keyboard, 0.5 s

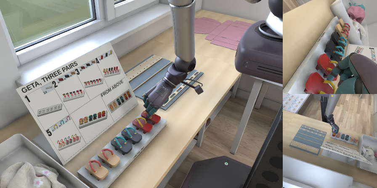R 42 636 696, -30 93 20, -60 -2 -80, 18, tips 15 23 124, 15 68 125, 7 45 66, -10 42 59, -22 40 54. Base. Camera 703, 0 61 79, 100 0 0

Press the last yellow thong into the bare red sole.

> w1 x15
